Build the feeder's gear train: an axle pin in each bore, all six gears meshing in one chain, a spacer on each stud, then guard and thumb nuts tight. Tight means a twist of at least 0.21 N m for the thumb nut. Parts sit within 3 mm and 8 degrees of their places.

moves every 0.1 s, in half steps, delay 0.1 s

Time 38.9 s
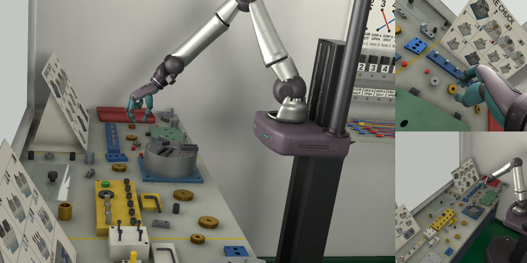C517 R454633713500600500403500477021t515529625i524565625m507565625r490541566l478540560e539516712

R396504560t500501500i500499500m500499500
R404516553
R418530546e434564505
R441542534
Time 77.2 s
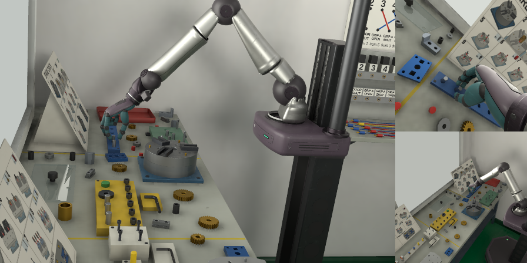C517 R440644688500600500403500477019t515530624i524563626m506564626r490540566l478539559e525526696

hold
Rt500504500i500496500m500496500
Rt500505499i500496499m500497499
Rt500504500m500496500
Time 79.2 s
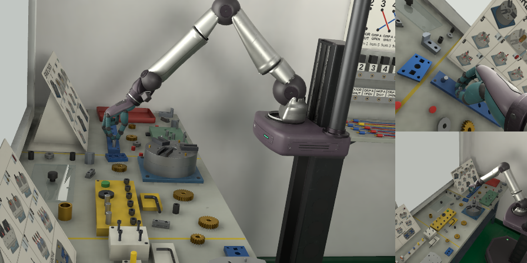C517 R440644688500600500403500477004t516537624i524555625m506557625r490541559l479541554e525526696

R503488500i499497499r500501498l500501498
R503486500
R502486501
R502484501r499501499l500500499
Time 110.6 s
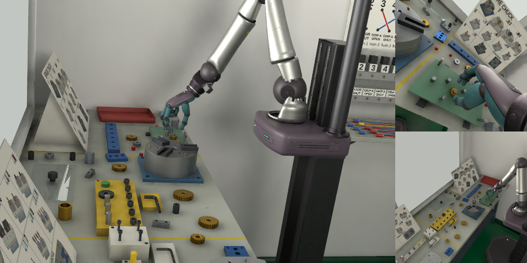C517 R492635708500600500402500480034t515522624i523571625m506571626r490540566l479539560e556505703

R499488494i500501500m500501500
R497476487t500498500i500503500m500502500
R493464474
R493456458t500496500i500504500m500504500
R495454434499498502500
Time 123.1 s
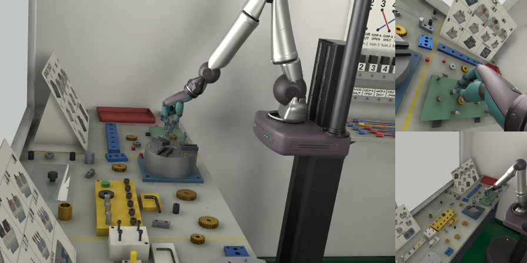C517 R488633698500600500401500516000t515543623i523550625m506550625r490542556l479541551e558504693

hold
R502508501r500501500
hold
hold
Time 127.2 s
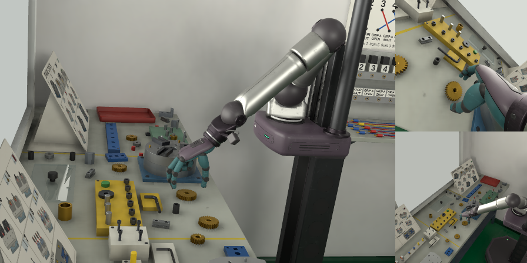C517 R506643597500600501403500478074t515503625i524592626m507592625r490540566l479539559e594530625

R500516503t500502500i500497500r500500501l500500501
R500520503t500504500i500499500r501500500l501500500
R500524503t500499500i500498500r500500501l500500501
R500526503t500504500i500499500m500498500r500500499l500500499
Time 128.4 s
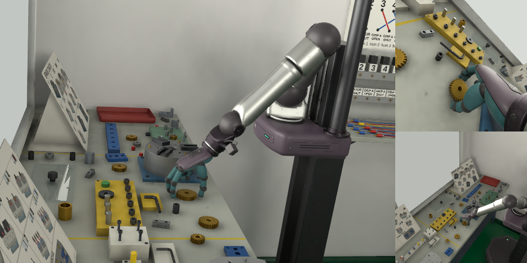C517 R506650596500600500403500478068t515505625i524589626m506588625r490540566l478539560e590534622

hold
Rt500503500m500498500
R502500504t501509500i500496500m500495500r500500498l501500499
Rt501516499i499493500m500492499r500500497l501500497
Rt501518499i499491500m500491499
Rt501516498i499490499m500491499r500500497
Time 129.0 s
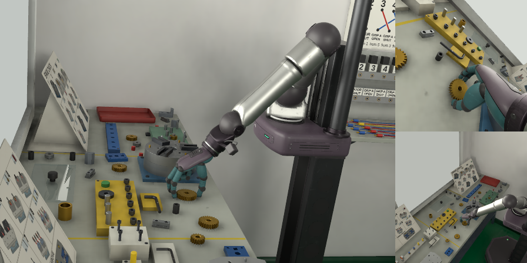C517 R506650597500600500403500478054t516515624i523584626m506583625r490540564l479539557e590534622

Rt500515498i500490499m500489499r500500497l501500498
Rm500488499l501500498
Rt500516498r500500497l500500498
Rl500500498
hold
Rr500501497l500501498
hold
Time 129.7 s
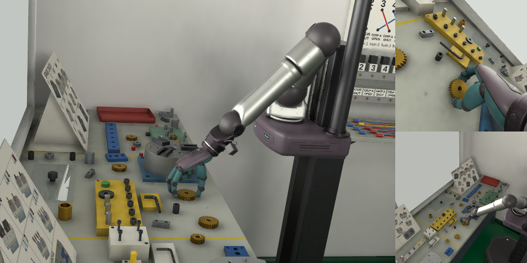C517 R506650597500600500403500478052t516514625i524582625m507582625r490540559l479539553e590534622

hold
R503498503
R503494503m499490498r500501499l500501499
R503488503
R502482501
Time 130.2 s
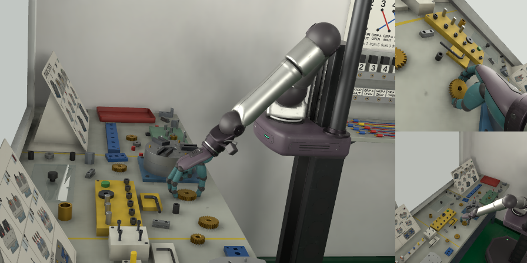C517 R506650597500600501403500478052t515514625i524582625m507582625r490541557l479541552e590533623

R499478502r499501499l500501499
R500476500
R500474503
R500476503
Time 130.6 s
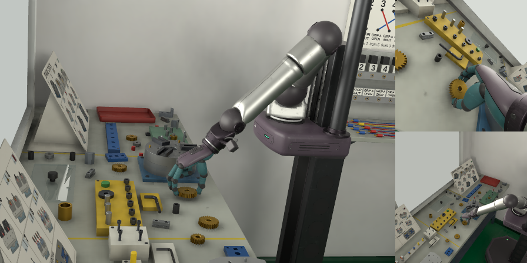C517 R506648597500600501403500478052t515514625i524582625m506581625r490542556l478542551e591532623

R500478503
R500484503
R502488501
hold
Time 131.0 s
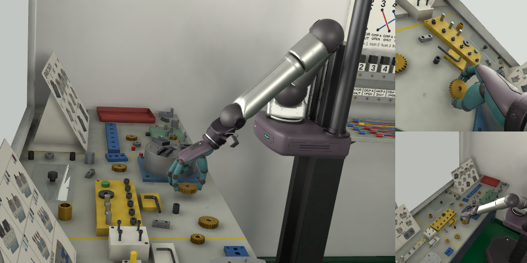C517 R506645597500600501403500478052t515514625i524582625m506581625r490542556l478542551e592531625

hold
hold
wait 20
R500492503
R500488503
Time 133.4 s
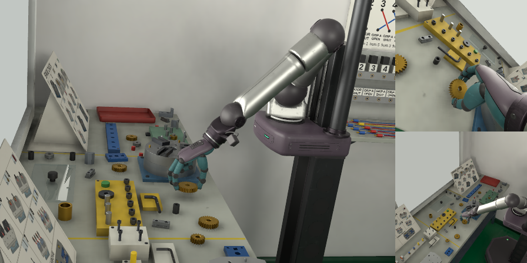C517 R506644597500600501403500478052t515514625i524582625m506581625r490542556l478542551e593531625

R502482504
R502476504
R502468504
R502460504
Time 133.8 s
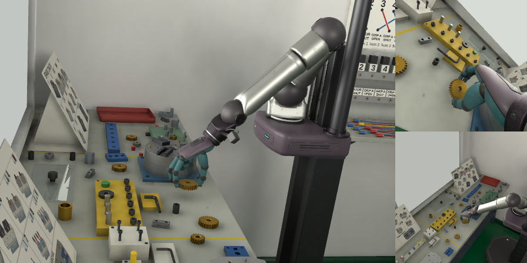C517 R506642597500600501403500478052t515514625i524582625m506581625r490542556l478542551e594530626

R502454504
R501448506
R500446510
R499446514499502502500
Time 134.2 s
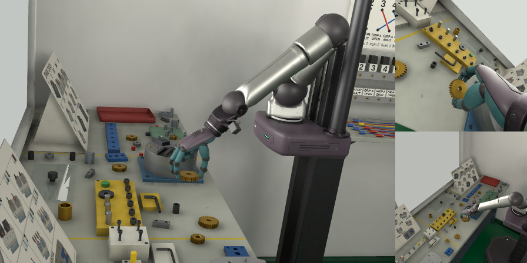C517 R506633597500600501403500478052t515514625i524582625m506581625r490542556l478542551e597526629

R499450517
R498458522500504500500
R498466522500504500500
R496472520500504500500
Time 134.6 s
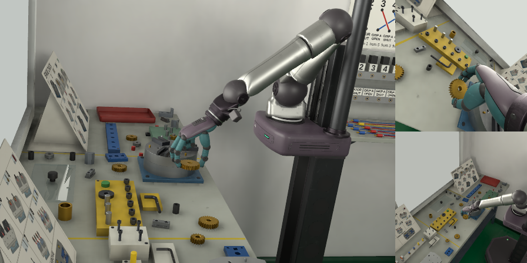C517 R506627600500600500402500479052t515514625i524582625m506581625r490542556l478542551e599524632

R499478514500504500500
R498482512
R501488508
R501492506
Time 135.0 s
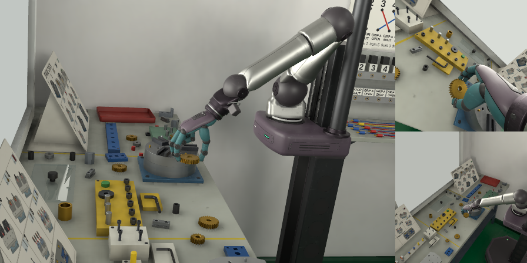C517 R505624602500600500402500481052t515514625i524582625m506581625r490542556l478542551e601522634

hold
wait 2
R500496510500502500500
R499492520
R496490533500504500500
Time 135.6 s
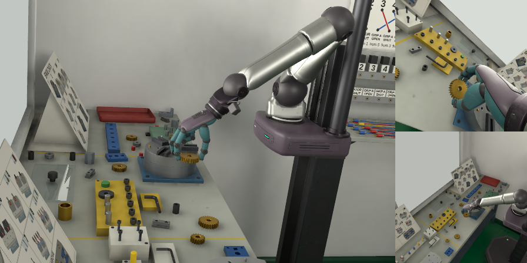C517 R505624603500600500402500482052t515514625i524582625m506581625r490542556l478542551e601522635

R493486546500506500500
R490486559500508500500
R488484571500510500500
R488486581500512500500
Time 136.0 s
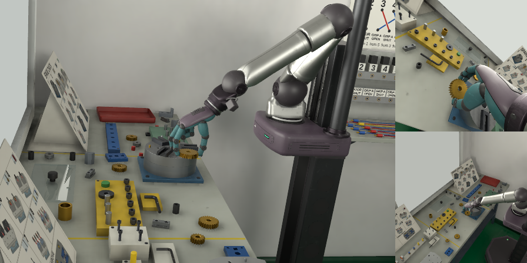C517 R504622608500600500401500484052t515514625i524582625m506581625r490542556l478542551e600520637

R486490587500514500500
R484494588500516500500
R483496590500518500500
R484498591500518500500m500489497r500501500
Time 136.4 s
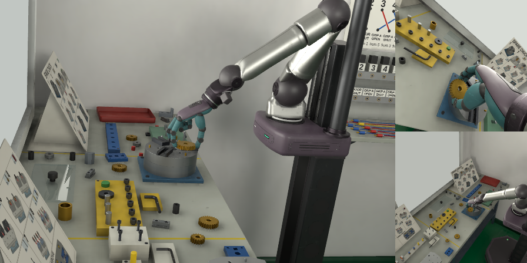C517 R502621621500600500400500491052t515514625i524582625m506581625r490542556l478542551e598516641

R484498591500518500500
R484498591500518500500
R484498591500518500500
R484498591500516500500
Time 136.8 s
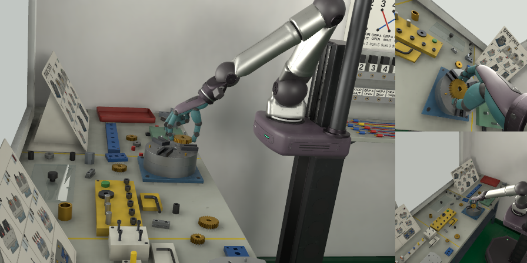C517 R499621637500600500400500503052t515514625i524581625m507581625r490543556l478542551e594513645

R486498592502516501500
R486498589502516501500
R486498589500518500500
R486498589500518500500
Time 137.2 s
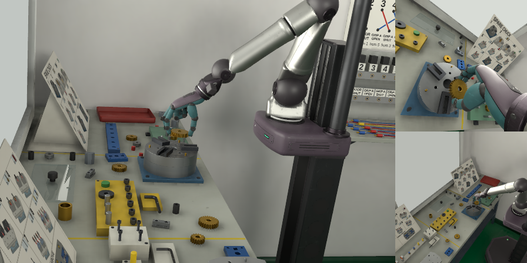C517 R496621650500600500401500511052t515514625i524581625m507581625r490543556l478542551e591511648

R486498592500518500500
R484498591500518500500
R484498591500516500500
R486502589500514500500
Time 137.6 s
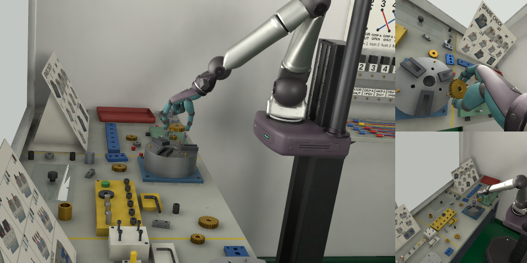C517 R494621666500600500402500522052t515514625i524581625m507581625r490543556l478542550e583508654

R486508589502512501500
R487518588502510501500
R487526585
R491530580
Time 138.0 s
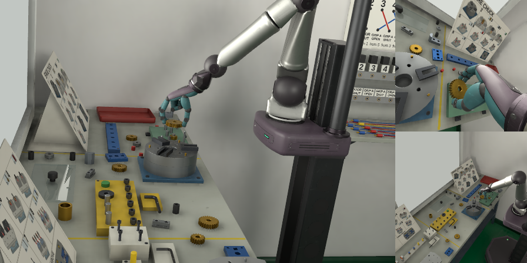C517 R491622678500600500404500528052t515514625i524581625m507581625r490543556l478542550e577506659

R492530576
R491532573
R490534572
R493538562
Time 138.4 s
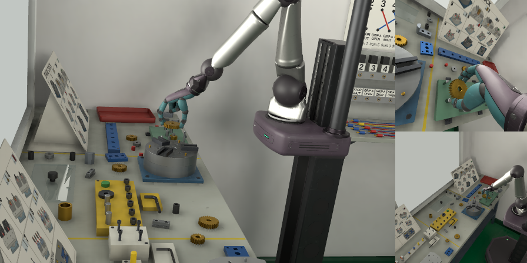C517 R490628691500600501404500529052t515514625i524581625m507581625r490543556l478542550e566504671

R495538547
R499538530
R500532516
R502522507
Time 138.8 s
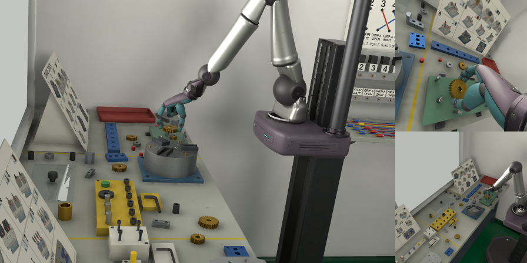C517 R488635699500600501404500529052t515514625i524581625m507581625r490543556l478542550e555506682

hold
hold
hold
hold
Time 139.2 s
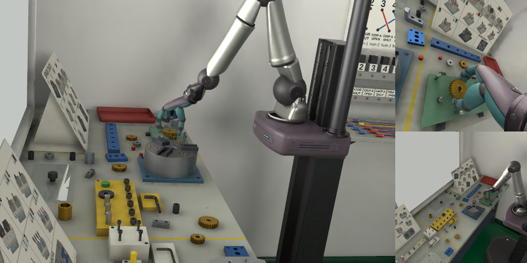C517 R488637700500600501404500529052t515514625i524581625m507581625r490543556l478542550e553507683

R502502501497500500500
R502506501
R502508501
R502510501
R503510500
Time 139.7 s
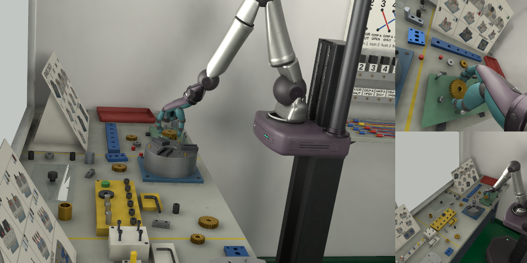C517 R488639699500600500404500529052t515514625i524581625m507581625r490543556l478542550e551507684

R502510501
R502510501
R502510501
hold
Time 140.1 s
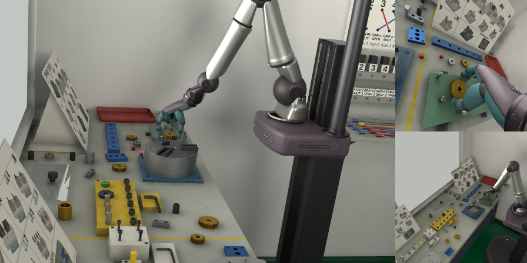C517 R488641699500600500404500529052t515514625i524581625m507581625r490543556l478542550e549508684

hold
hold
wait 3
R503500500
hold
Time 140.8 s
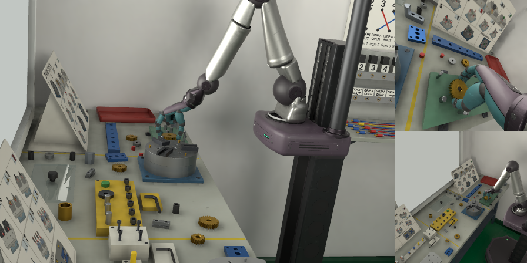C517 R488641699500600500404500529052t515514625i524581625m507581625r490543556l478542550e548509684

hold
hold
hold
R503500503
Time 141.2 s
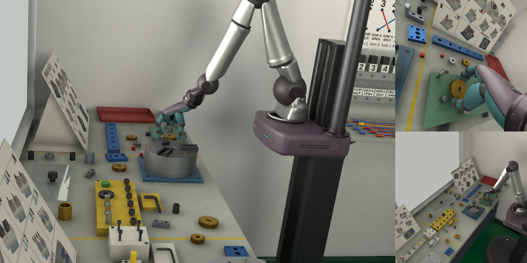C517 R488642699500600500404500529052t515514625i524581625m507581625r490543556l478542550e548509684

R503502503
R502504501
R502504501
R502504501
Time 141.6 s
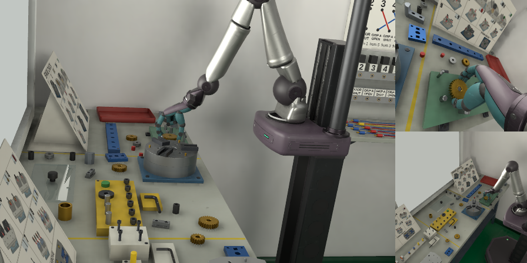C517 R489642699500600500404500529052t515514625i524581625m507581625r490543556l478542550e547509684

R502502501
hold
R502500501
hold
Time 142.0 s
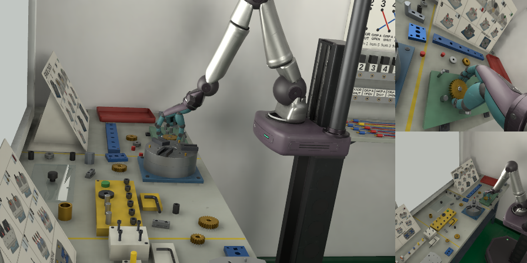C517 R489643699500600500404500529052t515514625i524581625m507581625r490543556l478542550e547509684

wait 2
R502500501
R502504501
R502506501
R502506501
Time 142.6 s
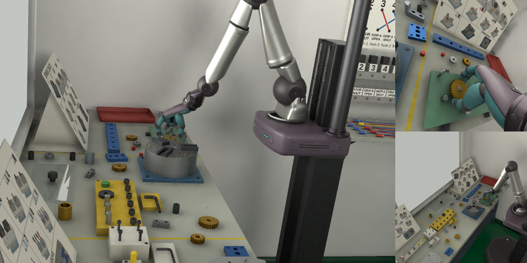C517 R489644699500600500404500529052t515514625i524581625m507581625r490543556l478542550e546510684

R502504501
R503504500
hold
hold
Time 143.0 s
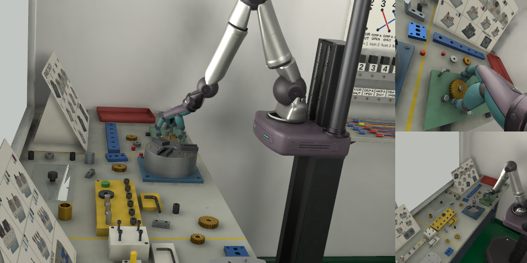C517 R489645699500600500404500529052t515514625i524581625m507581625r490543556l478542550e545510685

hold
R502502501t501509499i500497500m500495499
Rt501500500i500499500m500499500
Rt500498500i500502500m500502500
Rt500496500i500504500m500504500
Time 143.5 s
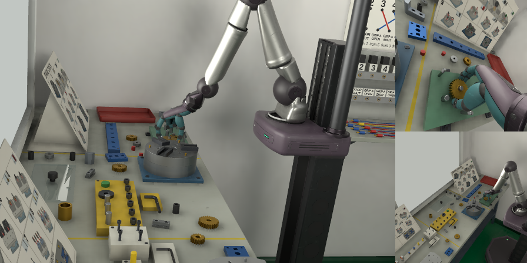C517 R488645699500600500404500529054t515512625i524582625m507582625r490543556l478542550e544511685

Rt500494500i500506500m500506500r500499502l500499501
Rt500493500i500504500m500506500r500500504l501498505
Ri500501500r500499503l500498504
Rt500496500m499503501r500498506l501498506
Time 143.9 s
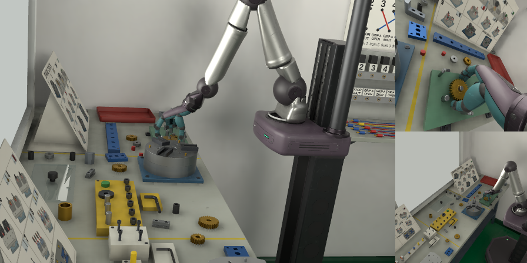C517 R488645699500600500404500529065t515507625i524587625m507587625r490542559l478540553e544511685

Rr500498505
R504498501t500502500i500499500m500499501r500499506l501499504
R503494503t500508500i500497500m500497500r500500502l500500501
R503488503t500513499i500494500m500494499r500501498l500501498
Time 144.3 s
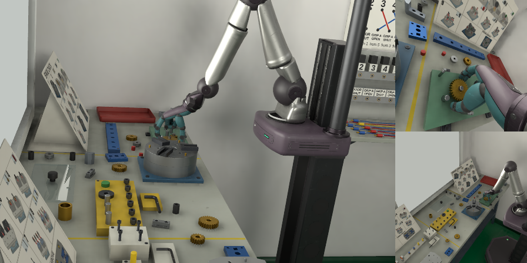C517 R489645699500600500404500529066t515506625i524586625m506588625r490540565l479539558e544511684

R502480501t500513499i500494500m500493499r500500497l501500497
R502472501t500495500i500502500m500501500r500500502l500500502
R500462500t500492500i500504500m500503501r500500502l500500502
R500454500r500500502l500500502
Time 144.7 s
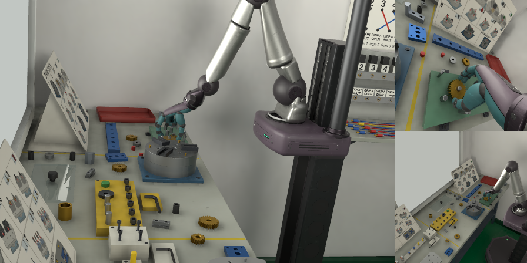C517 R489642699500600500404500529055t515513624i524584625m506584625r490540564l479539558e547509684

R502456501t500496500i500502500r500500501l500500501
R502470501t500499500
hold
Rt500501500i500499500
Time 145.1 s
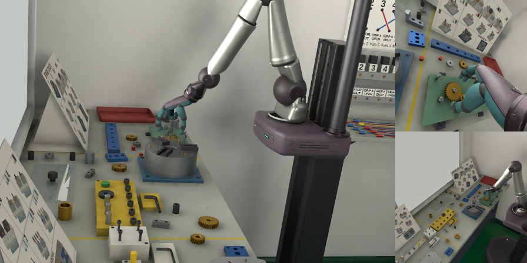C517 R489636699500600500404500529065t515506624i524587625m506586625r490541566l479539559e554506684

hold
hold
R496494502500496500500
R490488502500490500500t500502500m500499500
R481480505500484500500t500501500
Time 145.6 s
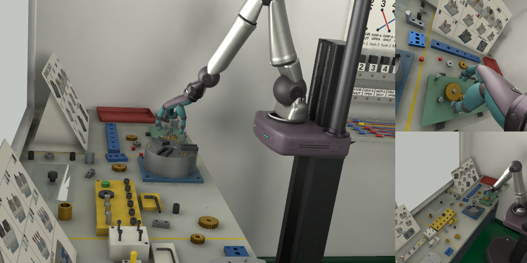C517 R488635699500600500404500528064t515507624i524586625m506586625r490541566l479539559e555506684

R472478508500478500500t500501500i500499500
R460484514500472500500m500499500
R448494519500466500500t500501500
R440504523500460500500t500506500i500498500m500497499r500500499l500500499
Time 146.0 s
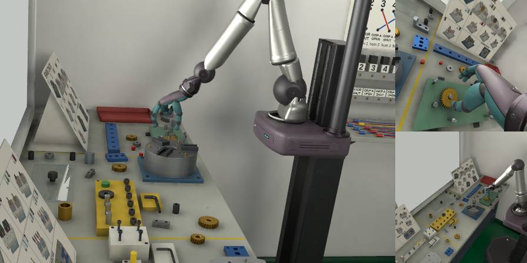C517 R483633700500600500401500515062t515508624i524585625m506585626r490541566l479539559e556505691

R433508525500458500500t500501500i500499500m500499500r500499500l501500500
R430508525499458502500t500505500i500497500m500497500r500500499
R429508527499458502500t500501500i500499500m500499500r500500501l500500501
R430508528499456502500t500499500
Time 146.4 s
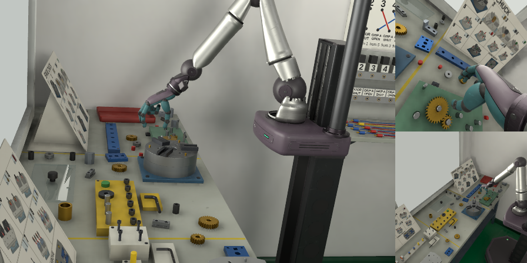C517 R471634704501600500401501489055t515512624i524583625m506583625r490540565l479539559e549511717

R430506528499456502500t500499500
R430506528497458503500t500499500e490594647
R434508526497462503500i500499500e488602630
R444518524497468503500
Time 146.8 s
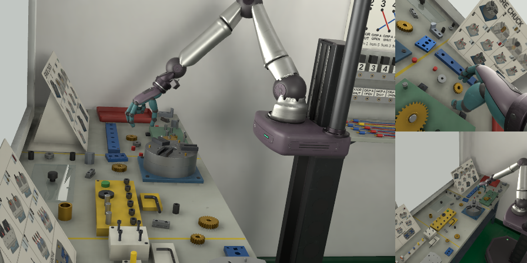C517 R461636708501600500405501468056t515511624i524583625m506582625r490540566l478539560e547521735

R458530517500474503500
R474538510
R487538503
R497528500
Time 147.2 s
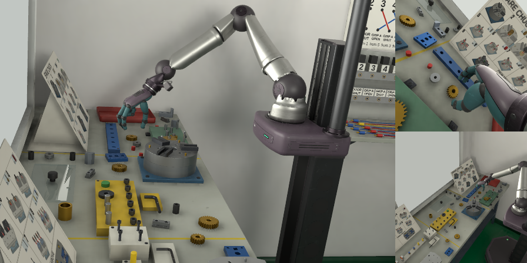C517 R454641711500600500410500455056t515511624i524582625m506582625r490540566l478539560e544537749

R501514498500498500500
hold
hold
hold
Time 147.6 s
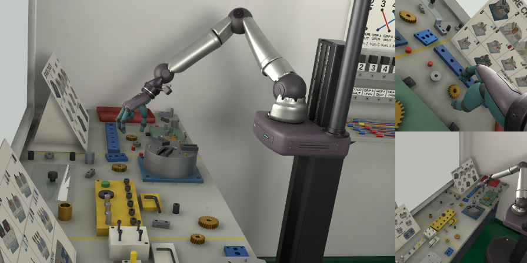C517 R454643711500600500411500455056t515511624i524582625m506582625r490540566l478539560e543538750

hold
hold
hold
R503498497
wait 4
R503504500t500504500i500498500m500499500r500500499l500500499
R503508500t500508500i500496500m500496500r500500497l501500498
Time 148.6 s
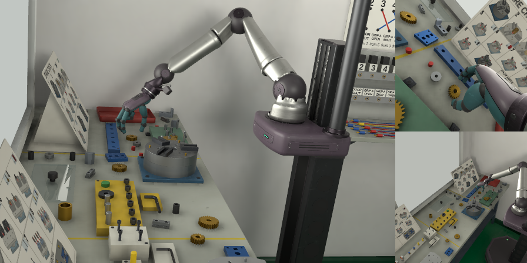C517 R454643711500600500411500455056t515511624i524582625m506582625r490540566l478539560e543538749

R503514500t500503500i500499500m500499500r500500499l501500500
R504518501t500507500i500496500m500496500r500500498l500501499
R504522501t500498500i500499500m500499500r500500502l500500501
R504522501i500499500
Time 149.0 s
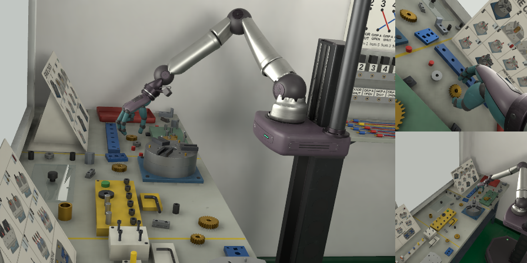C517 R454645711500600500411500455048t515517624i524580625m506580625r490540565l479539559e542539750

R503520500i500501500
R502516501t500498500
R502514501
R502510501
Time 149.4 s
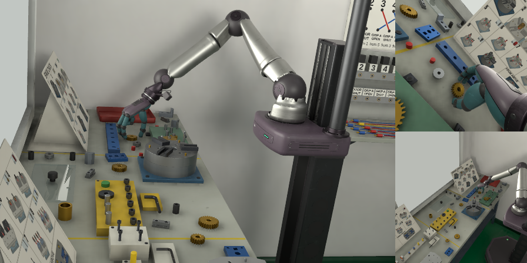C517 R454649711500600500411500455049t515515624i524579625m506579625r490540566l479539560e540541750

R501506498
R501502498
hold
Rt500501500i500499500
Rt500506500i500497500m500498500r500500499l500500499
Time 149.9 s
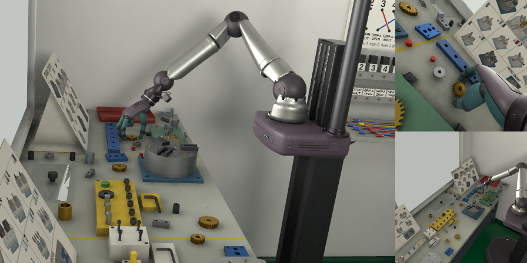C517 R454650711500600500411500455049t515515624i524579625m506579625r490540566l479539560e540541750

Rt500510499i500495500m500496500r500500497l500500498
Rt501511498i500494499m500495499l501500497
Rt501511498i499494499m500494499r500500497
Rt501513497i499492498m500492498r500500497l501501497
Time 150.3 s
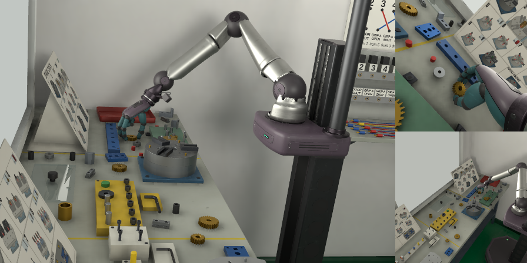C517 R454650711500600500411500455036t516524623i524574625m506575625r490540563l479539557e540541750

R503500500t500513497i499492499r500500497
Rm500492498r500500497l500500498
Rt500511498i500494500m500493499r500500497l500500498
Rt500509499i500495500m500494499l500500498
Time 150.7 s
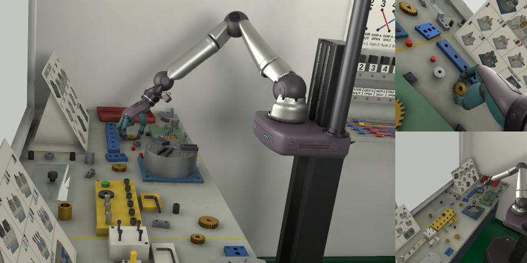C517 R454650711500600500411500455034t515524623i523573625m506574625r490540560l479539554e540541750

Rr500501497l500501498
Rt500511498i499495499l500501498
Rt501513497i499494499m500493498
Rt501514497i499493499m500492498r500501499l500501499
Rt501516496i500492499m500490498
